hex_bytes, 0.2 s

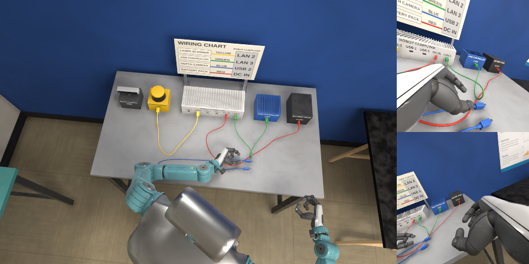R 446 1253 215, -61 50 62, 70 -4 72, 8, tips 18 30 106, 18 64 108, 7 43 74. L 211 1381 457, 87 50 0, -2 3 -100, 12, tips 15 -28 125, 15 -66 125, 6 -43 74. Base. Camera 1434, 1 92 40, 100 -1 0

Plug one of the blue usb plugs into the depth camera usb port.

800800800800800800E8F8008008008008008008008008007D87FD815800800800E14800800800800800800800800800800800800
